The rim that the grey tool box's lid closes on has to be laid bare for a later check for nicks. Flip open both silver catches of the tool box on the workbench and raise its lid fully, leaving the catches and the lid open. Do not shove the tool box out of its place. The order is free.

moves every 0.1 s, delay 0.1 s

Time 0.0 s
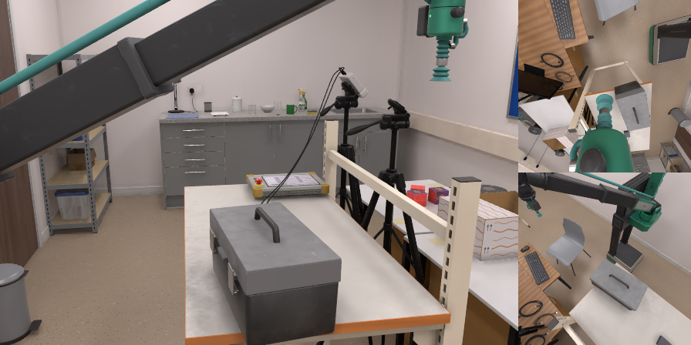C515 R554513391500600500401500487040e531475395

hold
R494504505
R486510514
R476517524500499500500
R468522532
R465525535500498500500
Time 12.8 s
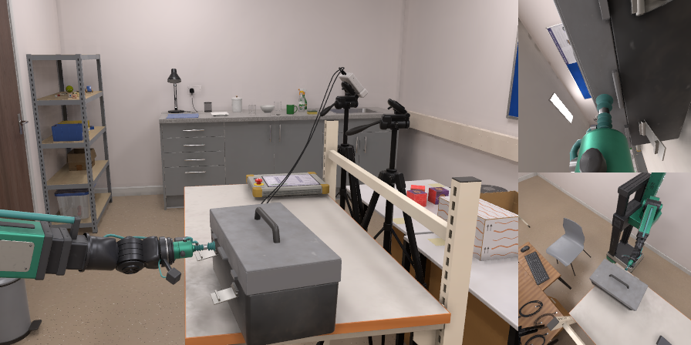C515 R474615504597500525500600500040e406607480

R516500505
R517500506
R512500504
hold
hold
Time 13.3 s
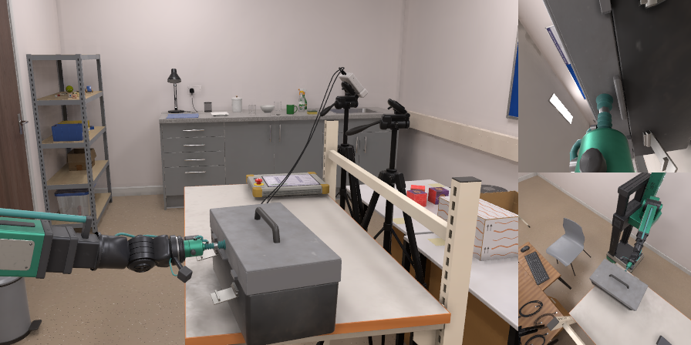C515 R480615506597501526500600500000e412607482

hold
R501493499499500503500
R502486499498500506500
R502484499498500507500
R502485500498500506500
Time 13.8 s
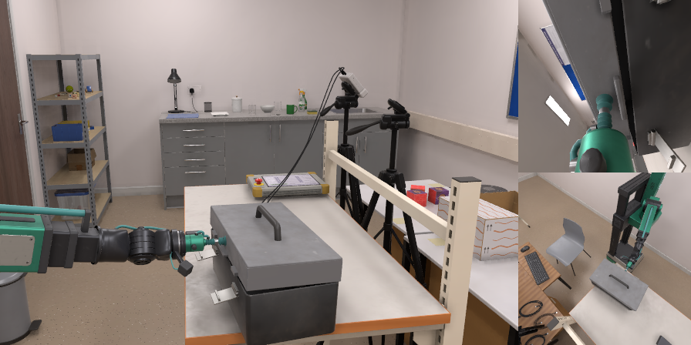C515 R480612506596506526494600498000e412604482

R503486500498500506500
R503486500498500506500
R503486500499501505500
R503486500499500505500
R504486500498500506500
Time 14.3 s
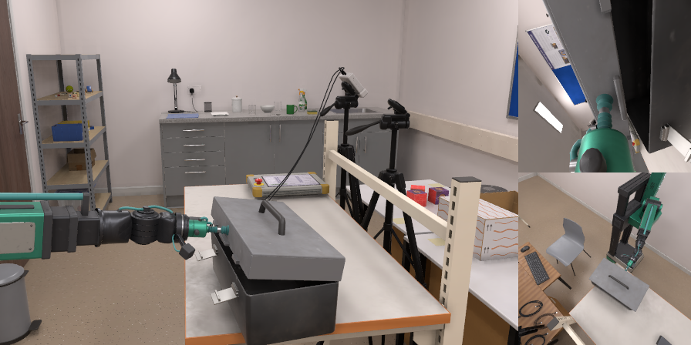C515 R482605506595517525484599496000e414594482

R505485501498500507500
R506485501498500507500
R506485501498500506500
R507485501498500506500
R509483501497500508500
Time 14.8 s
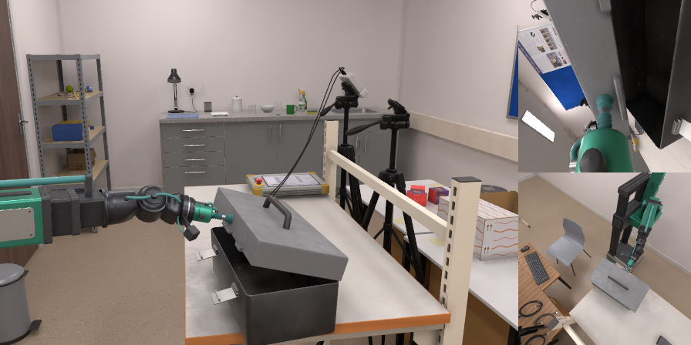C515 R485598507592529525472596493000e417584483

R515475503496500513500
R521468506495500518500
R527466508494500520500
R529468509494500519500
R533470509494500519500
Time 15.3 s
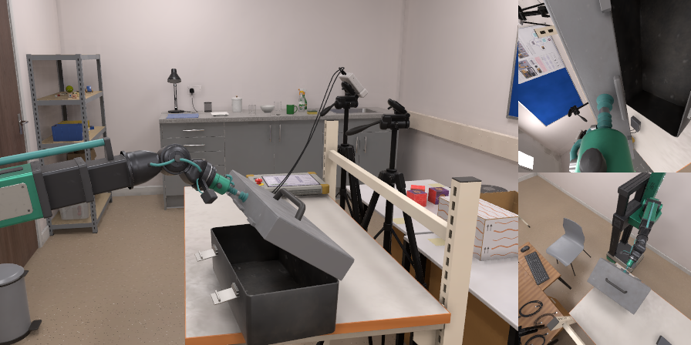C515 R494585509580556521446583486000e430564487

R535474510494500520500
R536477510494500520500
R538480511494500520500
R540483511494500519500
R540487511495500519500
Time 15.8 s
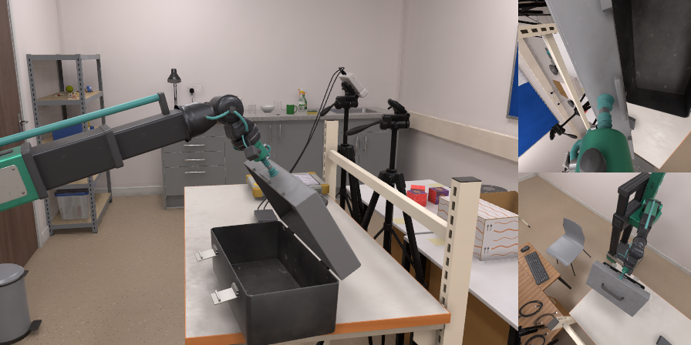C515 R512572514555582515421557478000e460540496

R541491511495500519500
R542494512494501520500
R541498511494501519500
R540501511495500518500
R537504510495500517500
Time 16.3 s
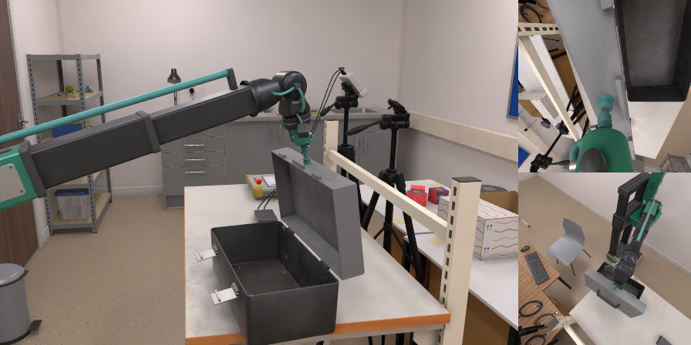C515 R532569520523597506406524475000e495528506

R533506509496500515500
R528507507496500513500
R523507506497500511530
R518507504497500509500
R513505503498500506500
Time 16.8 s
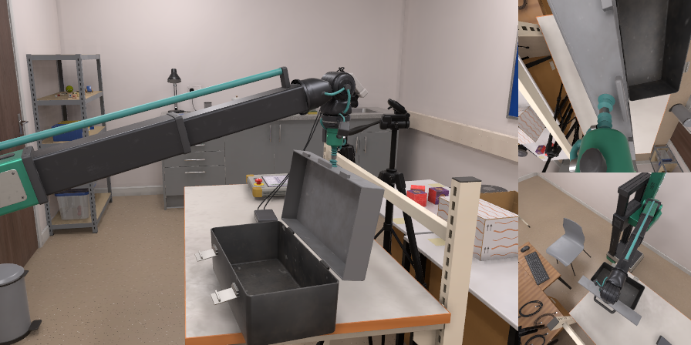C515 R548572524497600499403497474000e524528515

R506503501
hold
R499500500
hold
hold
hold
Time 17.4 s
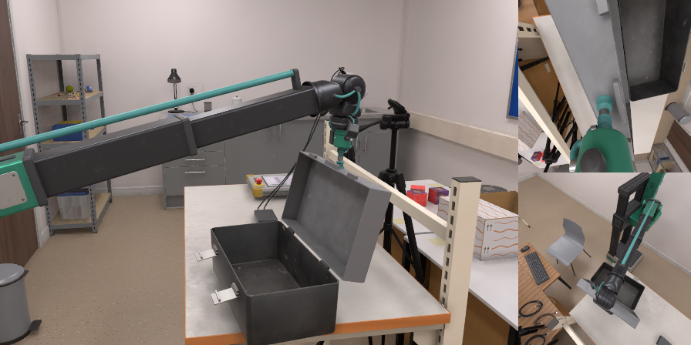C515 R550573524494600498404493474040e530529516

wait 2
R498487500501500497500
R495473499502500494500
R486459496503500491500
R478455494503500489500
R470454491504500488500
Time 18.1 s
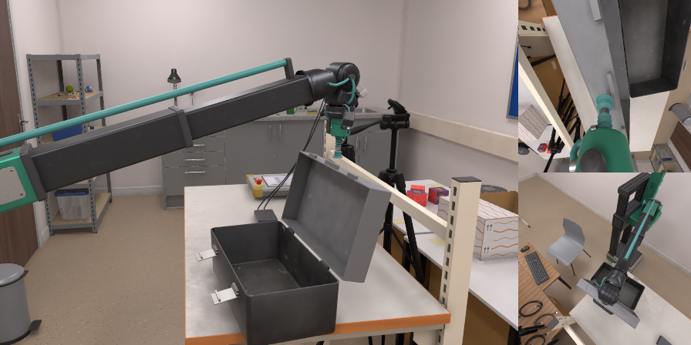C515 R548564524501600500403501474040e525521514

R466460490504500488500
R466469490503500489500
R472478492502500492500
R485489496501500496500
R495496498
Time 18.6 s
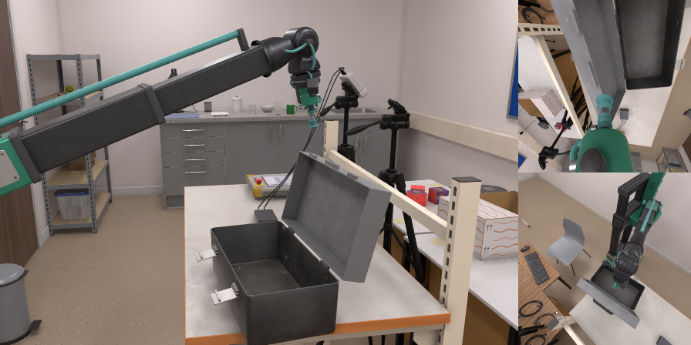C515 R532545520520598505406521475040e501506508

hold
hold
hold
hold
hold
